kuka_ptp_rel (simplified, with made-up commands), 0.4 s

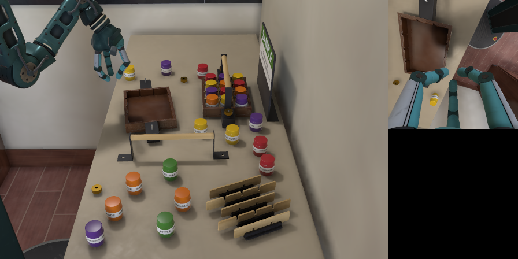R joints -9 1 120 -37 -100 -127, 394 -15 1004, 0 0 -100, -54 84 0, 21, tips 0 -19 152, 16 9 153, -16 9 153. Torso joints 834. Base. Camera -306 -982 1632, 60 54 -59, 66 -75 -1

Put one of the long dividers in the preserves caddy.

PTP_REL {A1 0.16, A2 -0.79, A3 1.38, A4 0.01, A5 -0.16, A6 -0.31}
GRIP(21.5)
SET_base({forward 20.4, left -1.1, turn_left -6.24})
